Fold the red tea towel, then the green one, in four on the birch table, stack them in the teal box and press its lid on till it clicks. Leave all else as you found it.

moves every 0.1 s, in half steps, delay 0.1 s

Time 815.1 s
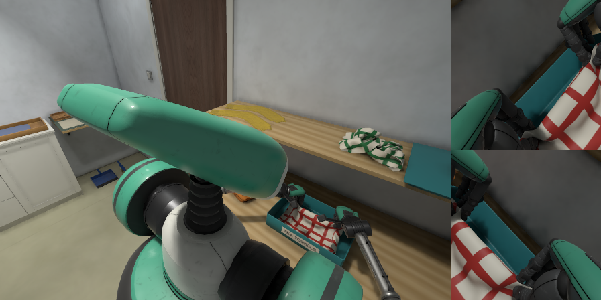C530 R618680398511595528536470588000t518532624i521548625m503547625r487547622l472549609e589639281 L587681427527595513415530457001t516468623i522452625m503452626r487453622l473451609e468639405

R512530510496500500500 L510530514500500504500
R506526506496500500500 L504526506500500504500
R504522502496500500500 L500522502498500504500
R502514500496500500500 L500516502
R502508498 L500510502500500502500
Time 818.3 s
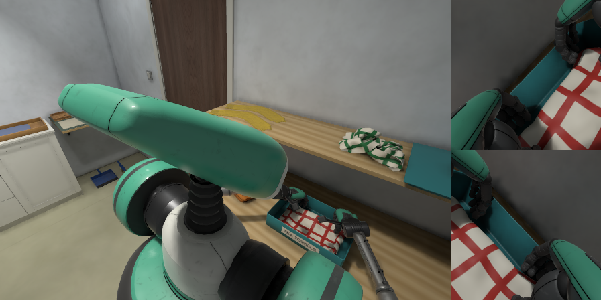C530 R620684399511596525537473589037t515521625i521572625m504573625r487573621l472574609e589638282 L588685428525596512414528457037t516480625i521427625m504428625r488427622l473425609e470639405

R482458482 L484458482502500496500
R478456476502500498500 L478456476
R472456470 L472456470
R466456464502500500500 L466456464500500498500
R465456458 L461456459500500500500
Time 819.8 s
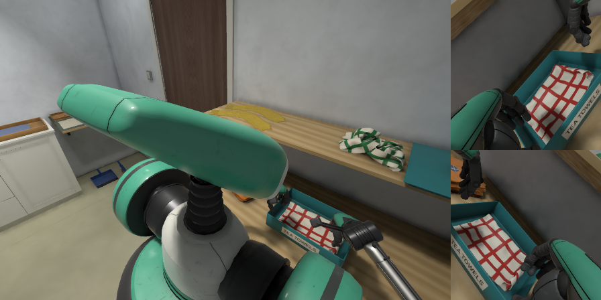C530 R590651358505599511538487592036t515521625i521572625m504573625r487573621l472574609e595618247 L549651396512599506411513456037t516479624i521427625m504428625r488427622l473425609e446633412

R480482468492500504500 L470482478496500508500
R490492482 L484490488
hold
R500498500
hold
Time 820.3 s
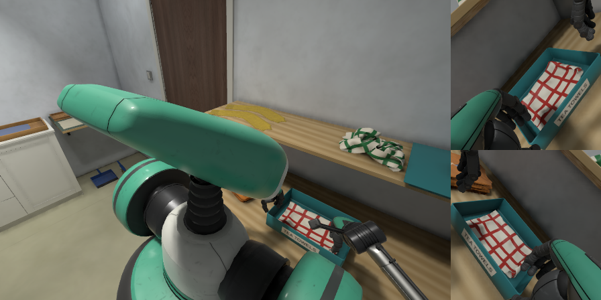C530 R587649354504600508538491592036t515521625i521572625m504573625r487573621l472574609e595614244 L545649393508600504411509455037t516479624i521427625m504428625r488427622l473425609e445632413

hold
hold
L506504506500504502500t499497500i500503500m500504500r500504500l500504500
R500500500 L514512514500510502500t499496500i500505500m500505500r500505500l500505500
L524522526498516502500t500496500m500505500r500505500l500505500
L534530536498522504500t500496500i500505500m500505500r500505500l500505500
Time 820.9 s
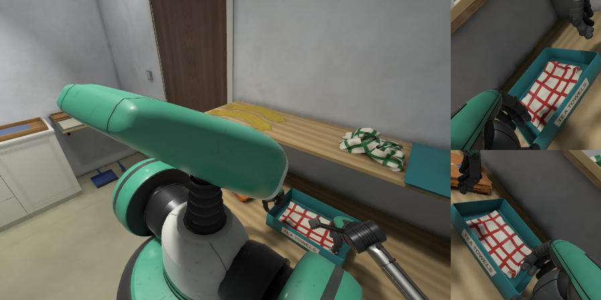C530 R587649354504600508538491592036t515521625i521572625m504573625r487573621l472574609e595614245 L547651395507600503409508460030t515476624i521431625m504432625r488431622l472429609e445632413

L543538545498528506500t500496500i500505500m500505500r500505500l500505500
L549544549498532506500i500505500m500505500r500505500l500505500
L549546553498532504500t500496500i500505500m500505500r500505500l500505500
L547548549498528502500t500496500i500505500m500505500r500505500l500505500
L541550543500522502500t500496500i500505500m500506500r500505500l500505500
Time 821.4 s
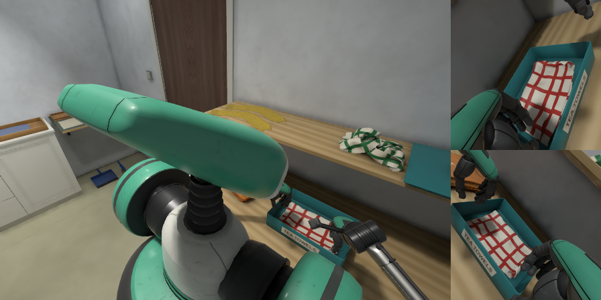C530 R587649354504600508538491592036t515521625i521572625m504573625r487573621l472574609e595614245 L559662408501600500401501485017t515471624i521438625m504439626r488438622l472436609e452632413

L534554536500514502500t500496500i500505500m500506500r500505500l500505500
L526556530500508500500t500496500i500505500m500506500r500505500l500505500e520504494
L520558524t500496500i500505500m500506500r500505500l500505500
L514554518t500496500i500506500r500505500l500505500
L512552514t500496500
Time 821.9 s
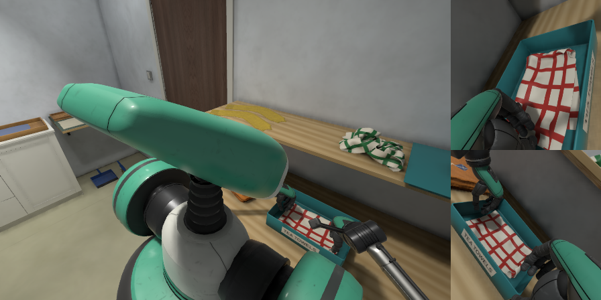C530 R587649354504600508538491592036t515521625i521572625m504573625r487573621l472574609e595613245 L567677416500600499400500495003t515465624i521446626m504448626r488446622l472444609e459634411

L508544510t500496500
L506538506t500495500
L502532504t500495500
L500530500t500498499i500502499m500500499
L500526500t500494498i500505498m500502499
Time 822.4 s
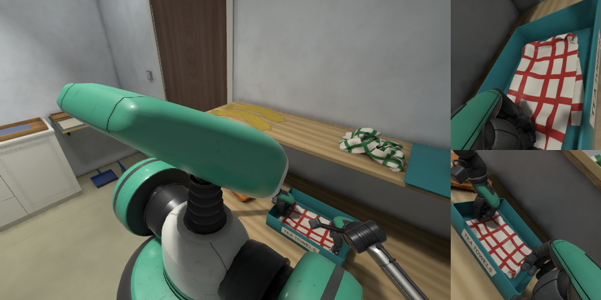C530 R587649354504600508538491592036t515521625i521572625m504573625r487573621l472574609e595613245 L568688418500600499400500495000t515460625i521448626m504450626r488449622l472447609e460636409

L500520500i500506498m500504499r500504500l500503500
L498514500t501491497i499507498m500504499l500504500
L498512500t502486495i499510497m500505498
hold
hold
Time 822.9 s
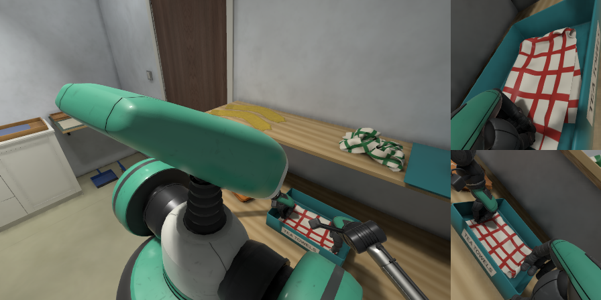C530 R587649354504600508538491592036t515521625i521572625m504573625r487573621l472574609e595613244 L569691418501600500400501495000t514459624i521451625m504453624r488453622l472451609e461637408

hold
L496510498
L496510496
L496508490
L496508486
L496506482
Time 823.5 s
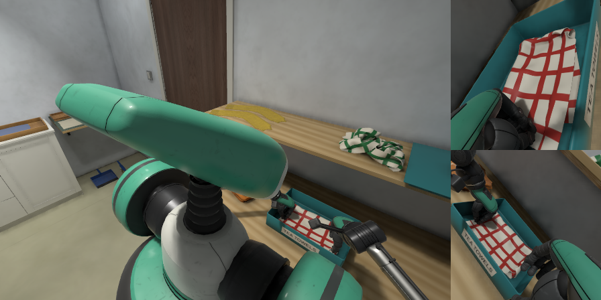C530 R587649354504600508538491592036t515521625i521572625m504573625r487573621l472574609e595613245 L569691417501600500400501495000t514459624i521451625m504453624r488453622l472451609e460638408

L496506478
L496506478
L496506478
L496506480
L496506482
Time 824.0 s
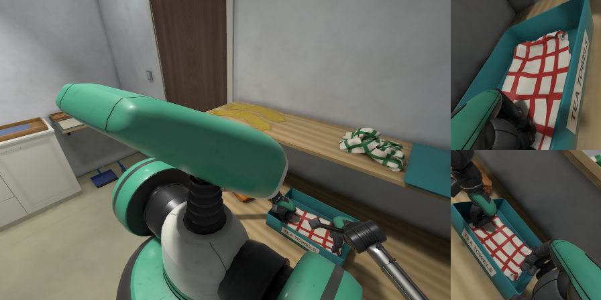C530 R587649354504600508538491592036t515521625i521572625m504573625r487573621l472574609e595613245 L568691412501600500400501495000t515459624i521451625m504453624r488453622l472451609e459639407

L496502484
L496498488
L498486494
L498472498
L498454500
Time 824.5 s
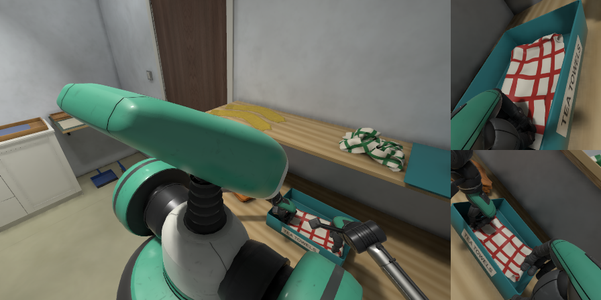C530 R587649354504600508538491592036t515521625i521572625m504573625r487573621l472574609e595613244 L568688409500600500400500495000t515458624i522451625m504453624r488453622l472451609e459638408

L494442498t502487495
L490430498
L486422498500498500500t502490496i499505497m500499499r500496500l500496500
L474418496500494502500e482472522
L458418495500488502500t502487495i499507497m500501499r500497500e470470524
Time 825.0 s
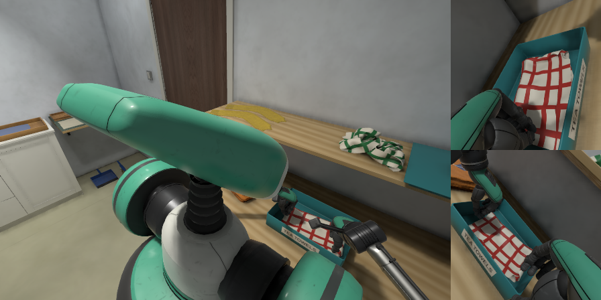C530 R587649354504600508538491592036t515521625i521572625m504573625r487573621l472574609e595613244 L564669409501600500400501493000t515457623i521449625m504452624r488450622l472448609e456633412

L440420493498482500500t501491497i499506498m501501500
L426422493498476500500t501499500i499503499m500499501
L416424493500470502500
L412428493500468502500t500499499i500503499
L418436493500472502500
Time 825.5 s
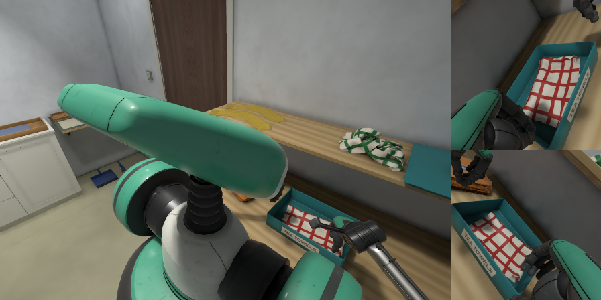C530 R587649354504600508538491592036t515521625i521572625m504573625r487573621l472574609e595614245 L544648407501600500405501470000t515459624i521449626m504450625r488449622l472447609e440625416

L430446495498476504500
L450460497498482502500
L468474498500488502500
L486488498
L496496500
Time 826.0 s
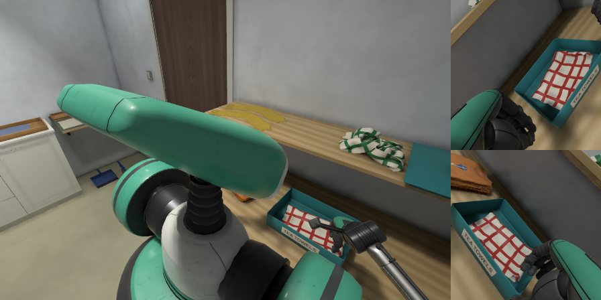C530 R587649354504600508538491592036t515521625i521572625m504573625r487573621l472574609e595614245 L532639406500600500410501456000t515459623i522449626m504450625r488449622l472447609e432620417

hold
hold
R502486502t500497500i500503500m500503500r500503500l500503500 Lt501500500i499500500m500498500r500498500l500498501
R504468506498502500500 Lt500509501i501491501m500493500r499489501l499492501
R508442514498506502500l500503500 Lt500518502i501481501m500483501r500484501l499485501
R512420520498508502500 Lt500520501i500479500m500480501r500481500l500483500
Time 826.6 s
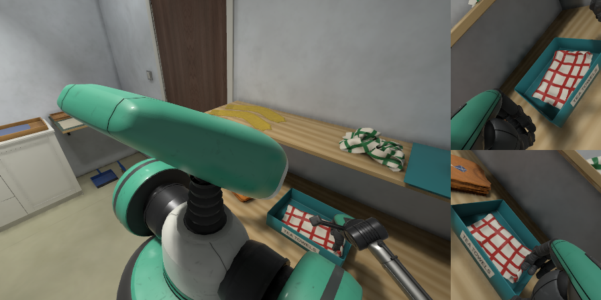C530 R588644355504600507539492592041t515519625i521575625m504575625r487576621l472577609e596615248 L532639406500600500410500456003t515463624i522445626m504446625r487443622l471442610e432620417

R514400524496510502500 Li499485499m500486500r501489499
R516386526496512502500 L498498502m500490499r500491499l501492499
R516382530496512500500 L490494506l501494499
R518384532496512500500 L476488512498498500500i500499500
R518388536496514500500e521444594 L456476519498494500500
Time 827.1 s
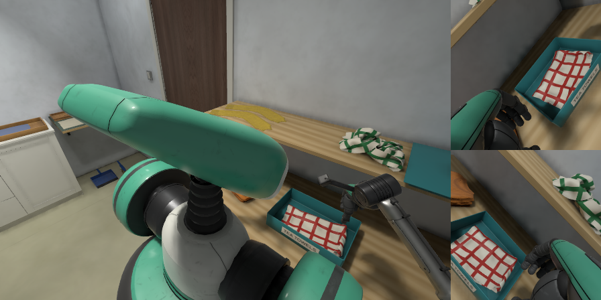C530 R592616362502600504548495587042t515518625i521575625m504576625r487576621l472578609e603613273 L531638407500600500410500456039t515480625i521426625m504426625r488425622l472424609e430619417

R520392538498516500500e517414574 L436464531500492500500
R521394542500518500500e513400552 L417456541500492500500
R523398544500518500500e503392548 L405450545500490500500
R527408548500520498500e495408546 L409452543500490500500
R531422552502520498500e487424548 L422456537500492500500
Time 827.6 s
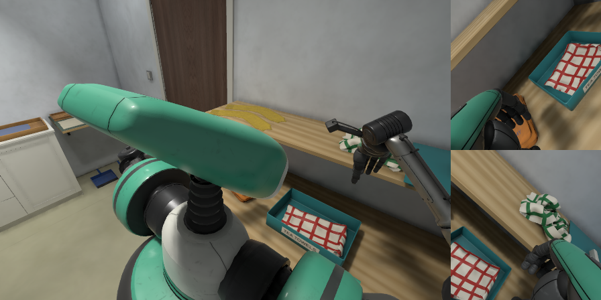C530 R598587373502600501562498579042t515518625i521575625m504576625r487576621l472578609e605588290 L511628417500600500414501449040t515481625i521426625m504425625r487425622l472423609e403593407

R541446563502520498500e481438552 L444466527498494500500e443388429
R549468573502522498500e477454558 L464476520500494500500e469440452
R557490583502524498500e473472564 L482490512e486476476
R557504589504524498500e469480568 Le496490492
R553512581502520498500 L498502504
